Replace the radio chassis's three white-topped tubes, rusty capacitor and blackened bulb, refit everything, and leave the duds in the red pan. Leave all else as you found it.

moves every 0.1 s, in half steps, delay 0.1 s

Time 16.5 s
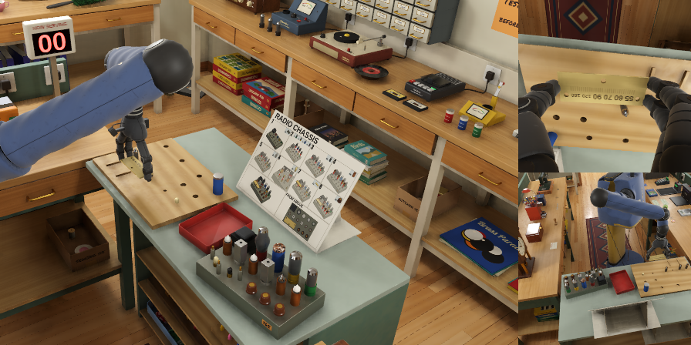C532 R413753658500600499439501579128t500422677i515572679m485572679e454626565

R441522581504502502500
R443524579504502502500
R447524573502502502500
R456524557
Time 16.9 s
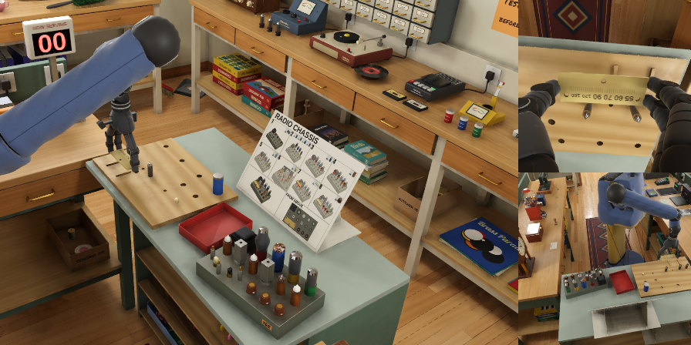C532 R401758675500600499440501580128t500422677i515572679m485572679e444622587

R469522540504502500500
R485516519
hold
hold
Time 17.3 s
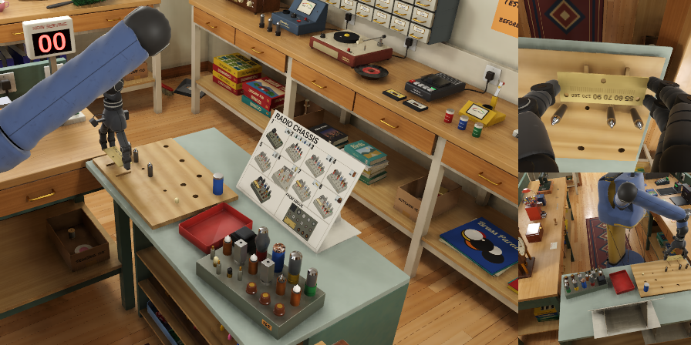C532 R394762683500600500441501581128t500422677i515572679m485572679e440623594

hold
hold
R502500500
R502498498
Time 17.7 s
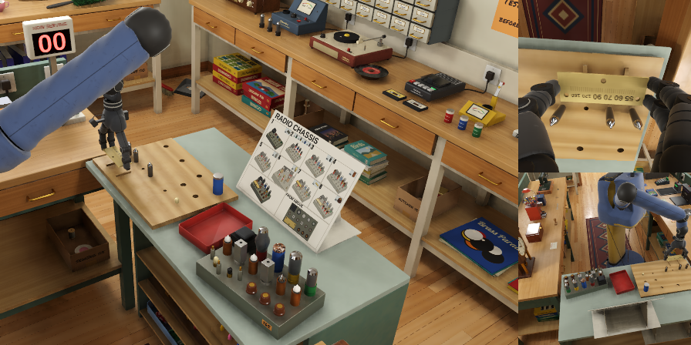C532 R394762683500600500441500581128t500422677i515572679m485572679e440623594

hold
hold
hold
hold
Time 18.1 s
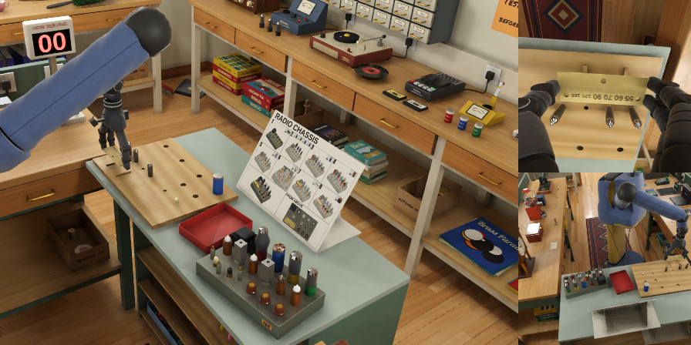C532 R394761683500600500441500581128t500422677i515572679m485572679e441623594

R502518502500500502500
R500536504498498502500
R502548502
R502548500
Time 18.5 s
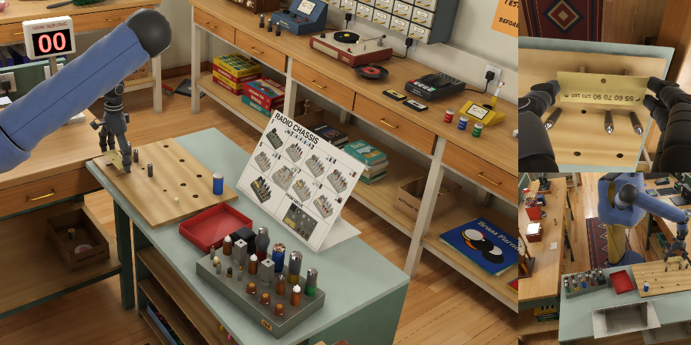C532 R394768684499600499440500580128t500422677i515572679m485572679e440625598

R502538498
R500526498
R500514498
hold
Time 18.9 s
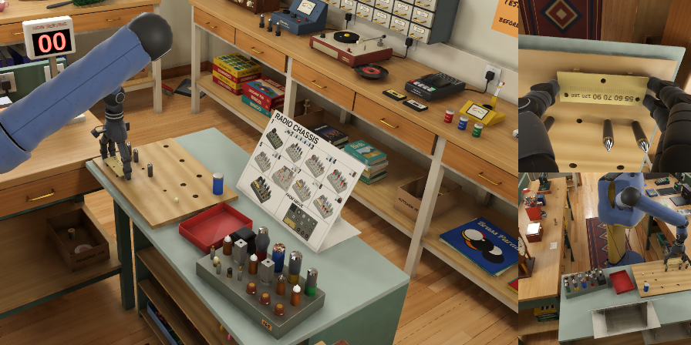C532 R394773684499600500440499580128t500421677i515572679m485571678e441628599

Rt500508502i500494501m500495501
hold
Rt500506501i500496501m500496501
Rt500502500i500499500m500499500
Rt500499500i500501500m500501500
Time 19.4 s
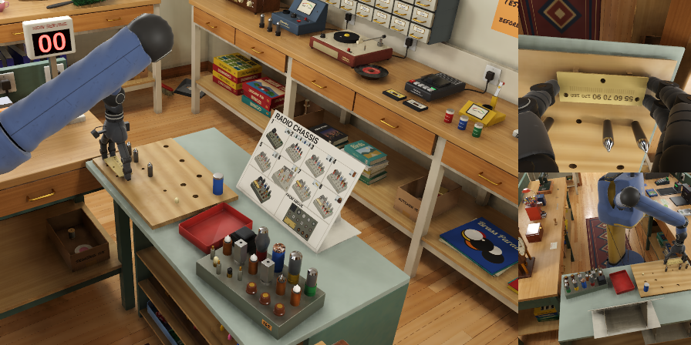C532 R394773685499600501440499580128t500421677i515571679m485571678e441628599

Rt500499500i500503500m500503500
Rt500497500i500504500m500504500
Rt500497500i500505500m500506500
Rt500495500i500509500m500510500
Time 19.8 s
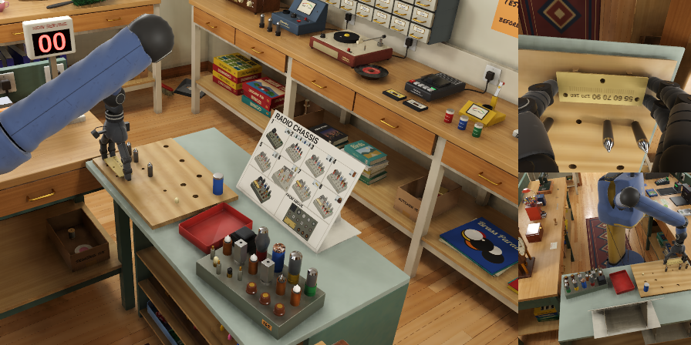C532 R394773685499600501440499580133t500418676i515574679m485572678e441629599

Rt500497500i500508500m500512500
Ri500504499m500511499
hold
Rt500501500
